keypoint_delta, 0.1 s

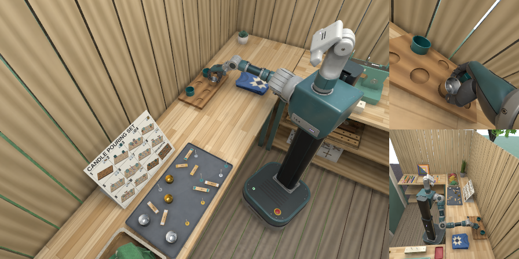R 59 1117 1282, -17 98 6, -83 -18 53, 46, tips 15 16 124, 24 76 126, 6 76 125, -10 43 56, -22 42 51. Base. Camera 1187, -5 79 61, 100 6 0

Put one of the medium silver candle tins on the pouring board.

R502510498486497509511501494t501508499i500496499m500496499r500500500l500500500 B500500500
